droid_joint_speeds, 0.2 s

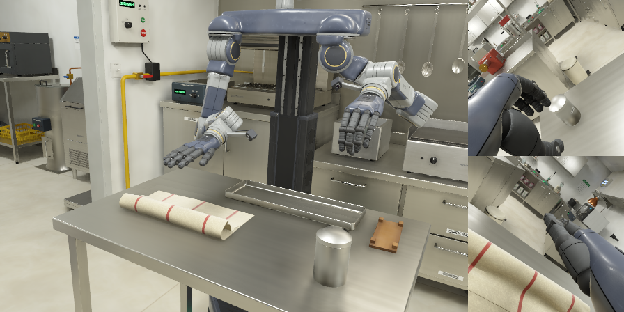R joints 2 16 -47 94 -36 -59 52, 539 11 93, 47 2 -88, 88 5 47, 31, tips 58 103 74, 27 144 97, 4 154 102, -18 144 98, -40 121 88. L joints 106 60 -83 121 58 -54 10, 438 379 225, 34 0 -94, -94 0 -34, 49, tips 15 -14 124, 21 -79 125, 4 -79 126, -12 -80 122, -28 -81 109. Torso joints 651. Base. Camera 1314 612 448, -82 -51 -28, -53 85 3

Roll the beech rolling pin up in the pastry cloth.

[0.02, -0.07, 0.00, -0.07, -0.08, 0.11, 0.07, 0.69, 0.000, 0.000, 0.000, 0.000, 0.004, -0.006, 0.000, 0.000, 0.000, 0.000, 0.000, 0.000, 0.000, 0.000, 0.000, 0.00, 0.00, 0.00, 0.00, 0.00, 0.00, 0.00, 0.49, 0.000, 0.000, 0.000, 0.000, 0.000, 0.000, 0.000, 0.000, 0.000, 0.000, 0.000, 0.000, 0.000, 0.000, 0.000, 0.000, 0.000, 0.000, 0.00]
